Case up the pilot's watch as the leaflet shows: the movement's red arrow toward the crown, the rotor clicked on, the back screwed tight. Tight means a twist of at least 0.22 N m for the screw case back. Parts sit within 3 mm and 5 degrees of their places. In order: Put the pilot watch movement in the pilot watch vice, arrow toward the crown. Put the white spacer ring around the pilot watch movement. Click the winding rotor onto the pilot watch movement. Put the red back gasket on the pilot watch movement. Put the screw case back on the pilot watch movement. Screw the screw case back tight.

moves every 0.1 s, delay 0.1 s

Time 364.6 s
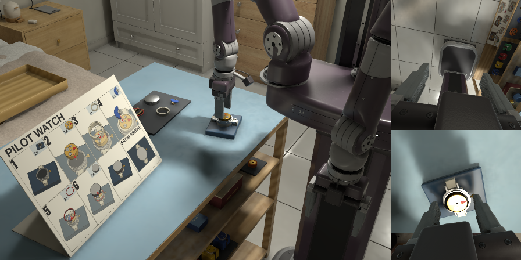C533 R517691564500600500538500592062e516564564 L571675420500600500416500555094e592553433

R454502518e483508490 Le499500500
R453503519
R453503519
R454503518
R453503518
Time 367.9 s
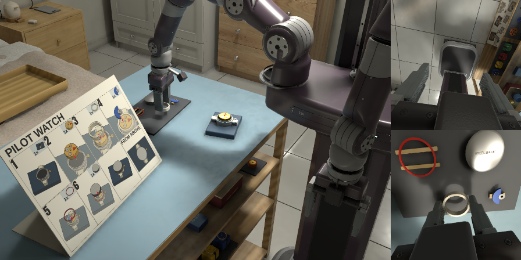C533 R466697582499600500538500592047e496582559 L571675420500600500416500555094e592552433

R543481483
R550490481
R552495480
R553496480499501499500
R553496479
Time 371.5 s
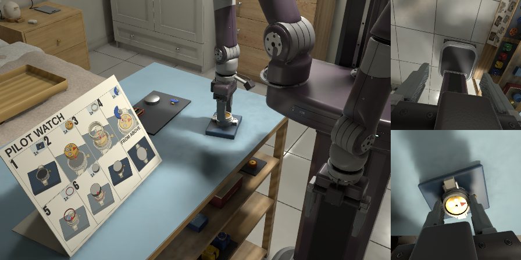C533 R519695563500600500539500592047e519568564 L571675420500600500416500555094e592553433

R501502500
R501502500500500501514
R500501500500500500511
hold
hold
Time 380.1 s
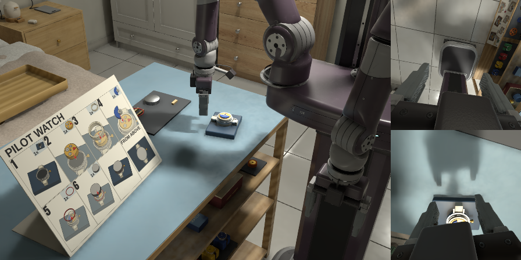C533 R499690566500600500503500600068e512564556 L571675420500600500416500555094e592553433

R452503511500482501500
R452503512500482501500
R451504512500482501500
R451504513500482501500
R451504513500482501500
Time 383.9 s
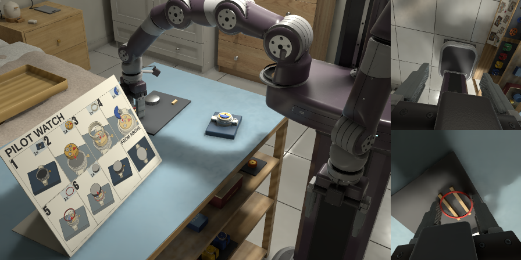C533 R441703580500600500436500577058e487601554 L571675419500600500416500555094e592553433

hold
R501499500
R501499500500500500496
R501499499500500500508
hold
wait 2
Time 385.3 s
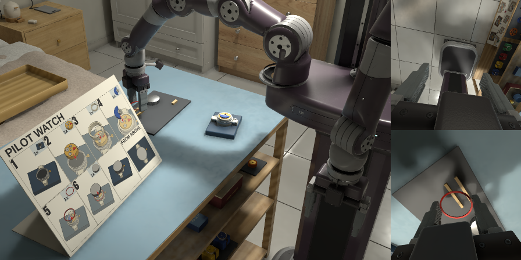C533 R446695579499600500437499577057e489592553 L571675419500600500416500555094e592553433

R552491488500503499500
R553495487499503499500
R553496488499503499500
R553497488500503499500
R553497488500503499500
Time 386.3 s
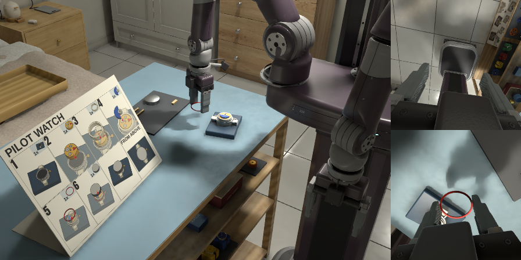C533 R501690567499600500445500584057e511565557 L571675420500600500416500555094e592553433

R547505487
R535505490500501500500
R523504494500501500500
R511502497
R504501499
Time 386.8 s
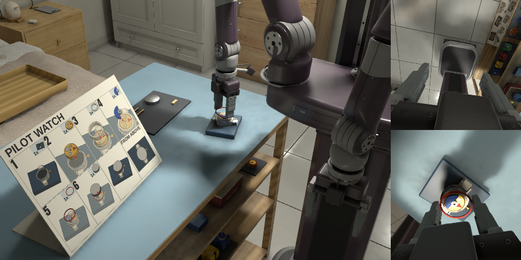C533 R520692563499600500448500585057e520565562 L571675420500600500416500555094e592553433

hold
R501499499
R501499499500500499500
R500504499501500495500
R499508498501500491500
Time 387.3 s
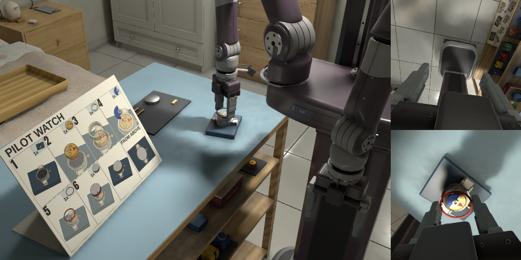C533 R520693563501600500448500585057e520565562 L571675420500600500416500555094e592553433

R499508498502500491500
R500507499503500493500
R501505500
R502503500501500499500
R503502501500500501500
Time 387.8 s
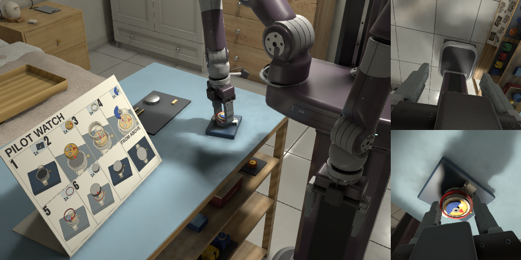C533 R519697562513599503448504585057e509570564 L571675420500600500416500555094e592553433

R503501501499500502500
R503502501498501503500
R502502500497501504500
R501502500497500506500e516502504
R502502500497500506500
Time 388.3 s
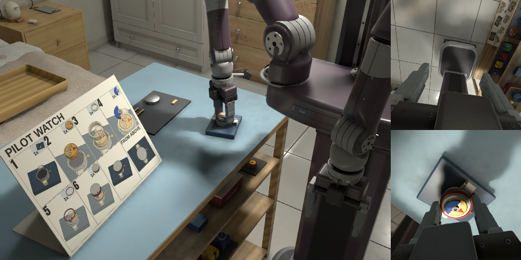C533 R520697563507600500448504585057e513570565 L571675419500600500416500555094e592553433

Re513503499
R502501500499501500514
R502501500499500500509
R500502503500500500500
hold
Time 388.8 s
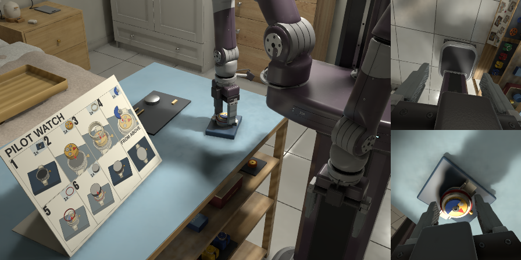C533 R520697563502600497447503585066e518570565 L571675419500600500416500555094e592553434

hold
hold
R499490500
R497479501
R497482501
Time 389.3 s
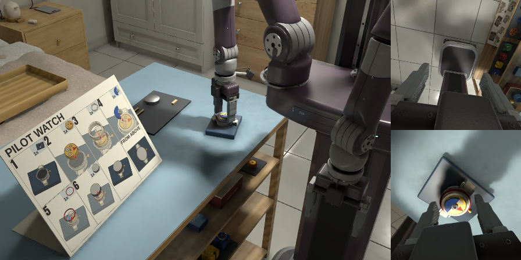C533 R520695563503600497448504585066e518569564 L571675420500600500416500555094e592553434

Re495494505 Le501500500
hold
hold
hold
hold
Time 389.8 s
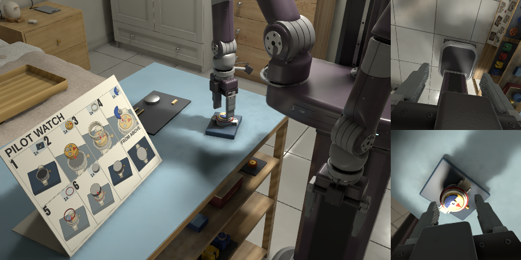C533 R519692563503600497448504585066e518565564 L571675420500600500416500555094e592553434

R497498502500500500506
R485498510
R474498518501500501500
R471499520e494500499 Le496498498
R474500517501499500500
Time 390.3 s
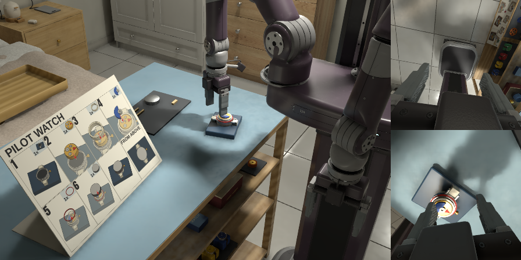C533 R511692568502600497448503585072e515565564 L571675420500600500416500555094e593553434

R477500515
R478500514
R477500515
R467502521501499501500
R458503527
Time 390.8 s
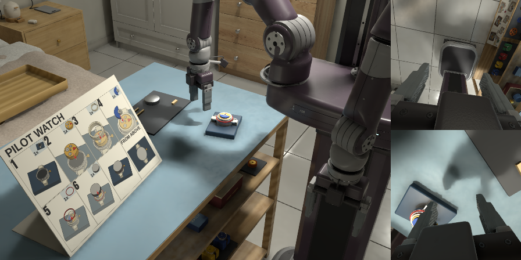C533 R497692577503600498447503585072e510567563 L571675419500600500416500555094e592553433

R454503530501499502500
R452503530
R453503530
R453502530501499501500
R454502529
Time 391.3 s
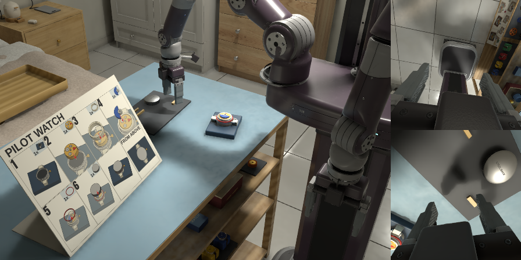C533 R472694592502600499446502584072e502579565 L571675420500600500416500555094e592553433

R457503527501499502500
R467502521
R479501514
R490499507
R498499502
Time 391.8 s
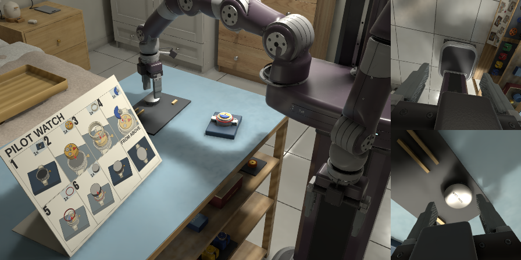C533 R454696603501600499445501583072e496596566 L571675420500600500416500555094e592553433

hold
hold
R500508501
R500517501
R501519500
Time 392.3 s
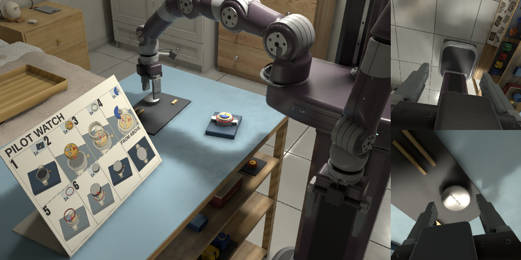C533 R454698603500600500445501583072e496598566 L571675419500600500416500555094e592553433

R501515500
R501508500501500501500
R501502499
hold
hold
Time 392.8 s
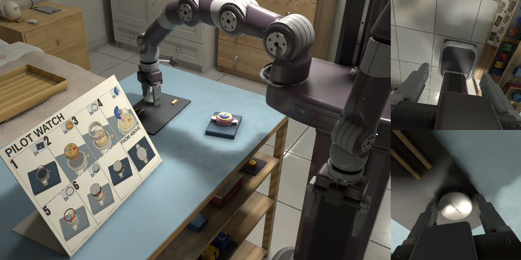C533 R454704603500600500445500583072e496604567 L571675420500600500416500555094e592553433

hold
R501499500500500500460
R501499500500500500460
R501499499500500500460
R501499499500500500490
R501499499500500500490
R501499499500500500490
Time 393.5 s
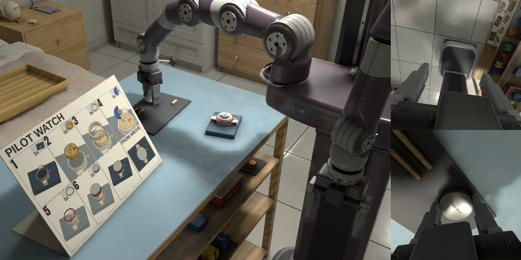C533 R454704603500600500445500583057e496604567 L571675420500600500416500555094e592553433

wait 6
R501498499
hold
hold
hold
R501487499
R503474498500499500500
R513467492500493500500
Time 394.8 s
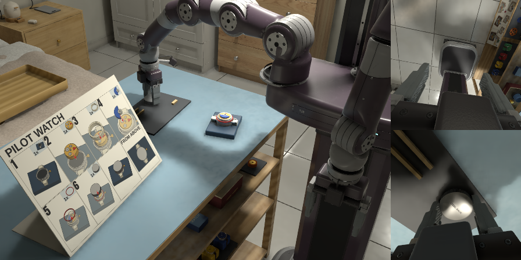C533 R454702603500600500445500583057e496602567 L571675420500600500416500555094e592553433

R525469484500486500500
R536478477500480500500
R543489473499477499500
R546495471499475499500
R545496471499474499500
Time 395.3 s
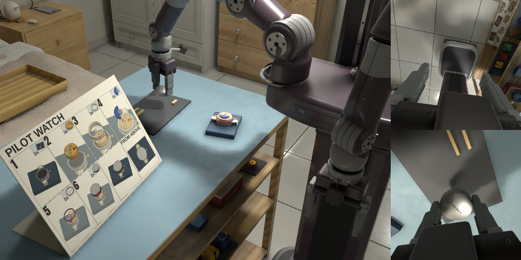C533 R467690595499600501425499566057e501579564 L571675419500600500416500555094e592553433

R546496470500474499500
R546497470500474499500
R547497470500474499500
R547497470499475499500
R546497470499475499500
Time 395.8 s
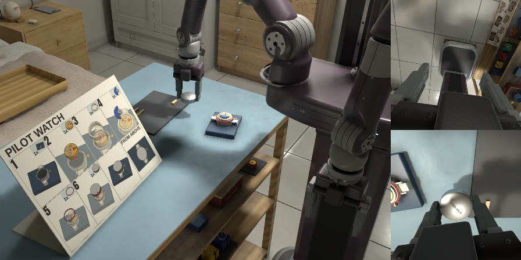C533 R491689580499600501403499524057e510566561 L571675419500600500416500555094e592553433

R546498470500476499500
R543502472500480499500
R539505475499485499500e509502509 Le501500500
R530505481499490500500
R520504488500495500500
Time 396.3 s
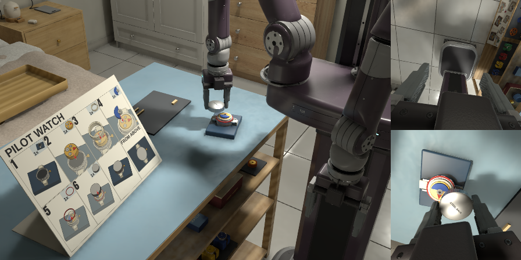C533 R514689566500600500401500485057e517562562 L571675419500600500416500555094e592553433

R511502493
hold
hold
R500499499500499500500
hold
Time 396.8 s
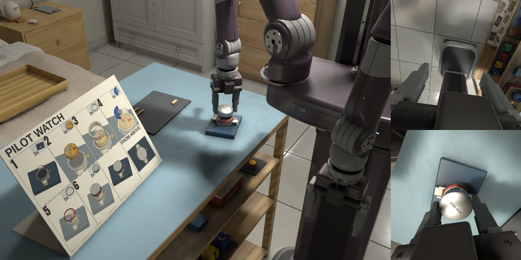C533 R520690562500600500402500481057e519563564 L571675420500600500416500555094e592553433

hold
R501504500
R502508501
R502509500
R502507500
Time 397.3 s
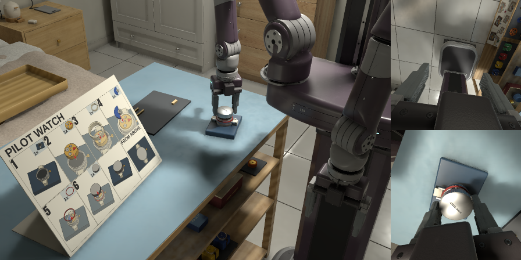C533 R520692563500600500402500480057e519565565 L571675420500600500416500555094e592553433

R501505500
R501503499
hold
R501500499
hold
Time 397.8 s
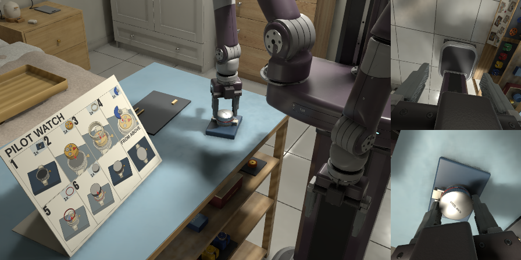C533 R520695563500600500402500480057e518568566 L571675420500600500416500555094e592553433

hold
R501500499500513500500
R501500499500526500500
R501500499500538500500
R501500499500547500500
R501500499500553500500
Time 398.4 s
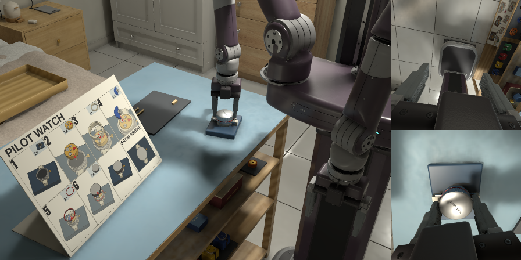C533 R520695563500600500402500522057e518568566 L571675420500600500416500555094e592553433

R501500499500555500500
R501500499500555500500
R501500499500555500500
R500500499500555500500
R500500500500555500500
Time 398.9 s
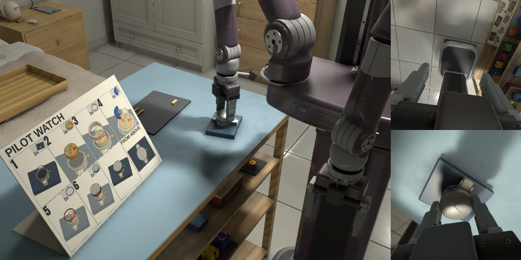C533 R520695563500600500466500594057e518568566 L571675420500600500416500555094e592553433

R500500500500555500500
R500500500500556500500
R500500500500556500500
R500500500500555501500
R500500501500555501500
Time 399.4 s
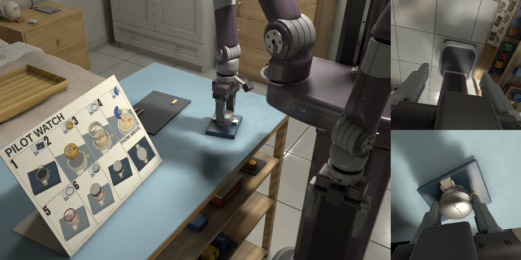C533 R520695562500600500562500579057e518568565 L571675419500600500416500555094e592553433

R500500501500555500500
R500500501500556500500
R500500501500556500500
R501500501501555500500
R501500501501555500500
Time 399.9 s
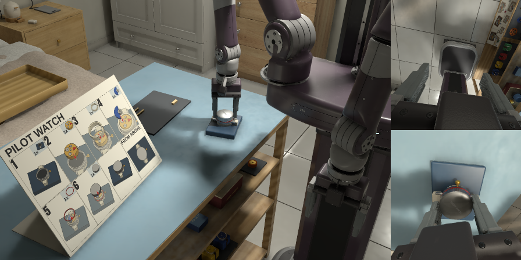C533 R520695562500600500599500489057e518568565 L571675419500600500416500555094e592553433

R501500501501555500500
R502500501500555500500
R502500501500555500500
R502500501501555500500
R502500500501556500500
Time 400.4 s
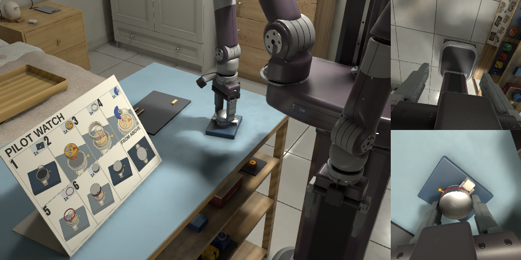C533 R520695562500600500543500410057e519568565 L571675419500600500416500555094e592553433

R502500500500555500500
R503500500500551500500
R503500500500545500500
R503500500500536499500
R503500500500527499514
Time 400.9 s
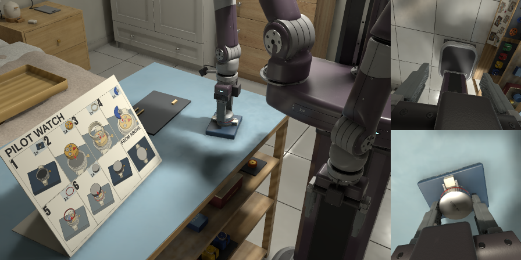C533 R520695563499600500456500410057e519568565 L571675419500600500416500555094e592553433

R503500499500516499510
R502500500500505500500
R500500500500490500500
R500499499500476500500
R500499499500463500500
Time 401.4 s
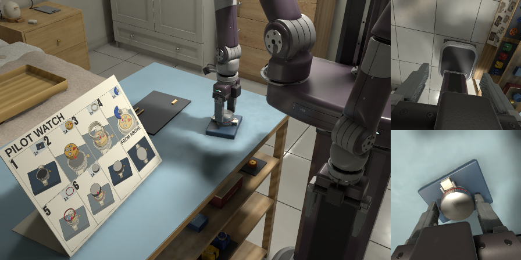C533 R520696563500600500448500415067e519568565 L571675420500600500416500555094e592553433

R501499499500454500500
R501499500500449500500
R501499500500447500500
R501499499500446500500
R500499499500446500500
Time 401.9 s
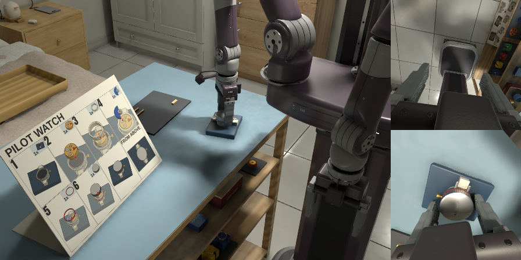C533 R520695563500600500534500406067e519568564 L571675420500600500416500555094e592553433

R500499500500446500500
R501500500500446500500
R501500500500446500500
R501499500500446500500
R501499500500446500500
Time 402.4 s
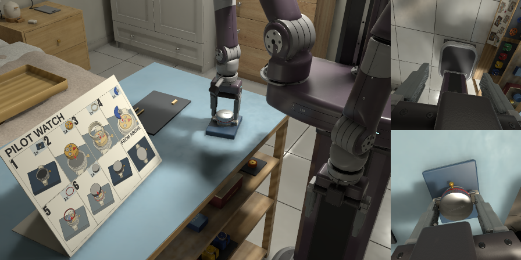C533 R520696563500600500597500478067e519568564 L571675420500600500416500555094e592553433

R501499499500446500500
R501500499500446500500
R501499499500446500500
R501499500500446500500
R501499500500447500500
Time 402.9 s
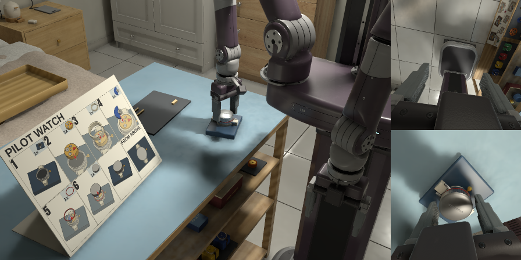C533 R520695563500600500571500570067e519568564 L571675420500600500416500555094e592553433

R501500499500451500500
R500499499500456500500
R500499500500465500500
R501499500501474500500
R501499500501485500500
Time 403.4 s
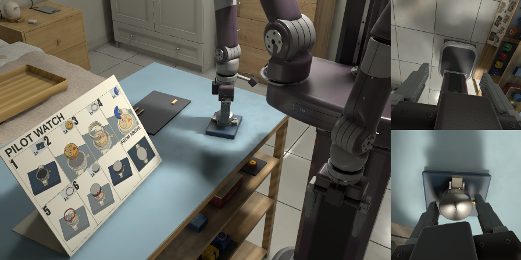C533 R520696563500600500500500600067e519568564 L571675420500600500416500555094e592553433

R501499499500494500500
hold
R501500500500500500500
hold
R501499499500500500460
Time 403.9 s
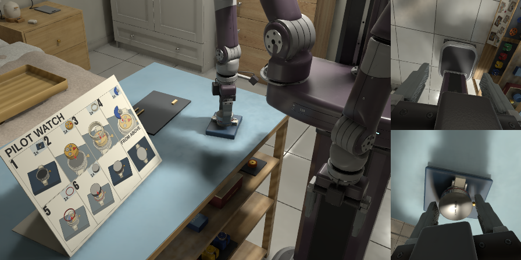C533 R520696563500600500491500600067e519568564 L571675420500600500416500555094e592553433

R501499499500500500460
R501499499500500500460
R501499500500500500490
R501499500500500500490
R501499500500500500490
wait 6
R501499501
hold
hold
R501499501500513500500
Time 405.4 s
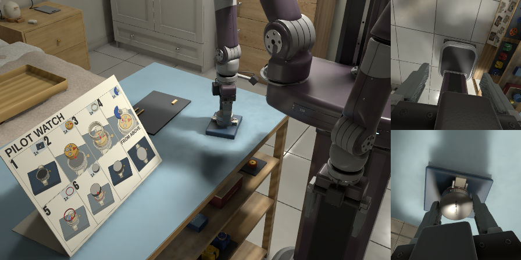C533 R520696563500600500490500600057e519568564 L571675419500600500416500555094e592553433

R501499501500526500500
R501499501500538500500
R501499501500546500500
R501499501500551500500
R501499501500554500500
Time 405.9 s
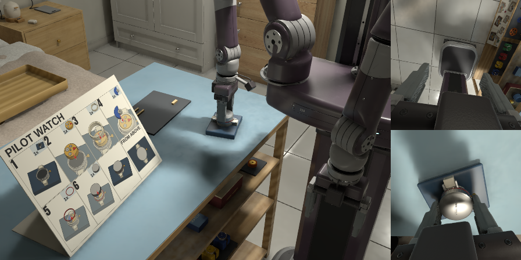C533 R520696562500600500549500587057e519568564 L571675419500600500416500555094e592553433

R501499501500555500500
R501499501500555500500
R501499501501555501500
R501499502501554500500
R501499502500554500500
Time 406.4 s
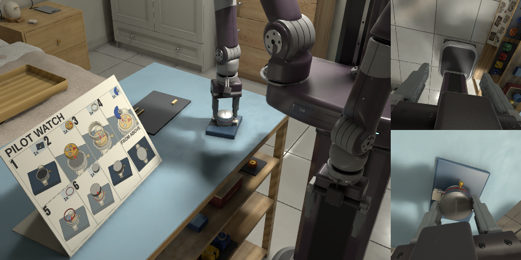C533 R520696562500600500600500506057e519568564 L571675419500600500416500555094e592553433

R501499502500555500500
R501499502501555500500
R502499502501555500500
R502499501501555500500
R502499501500555500500
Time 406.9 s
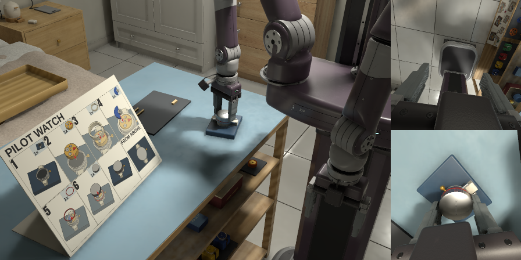C533 R520696562500600500559500419057e520568564 L571675419500600500416500555094e592553433

R502499501500555500500
R502499501500554500500
R502499501500550499500
R502499501500544499500
R502499501500536500500
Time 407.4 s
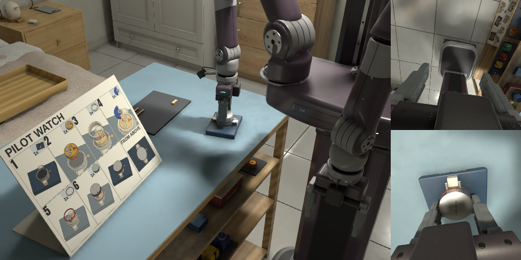C533 R520696563500600500468500405057e520568564 L571675419500600500416500555094e592553433

R502499500500526500514
R502499500500515500510
R502499500500505500500
R501499500500490500500
R500499500500476500500
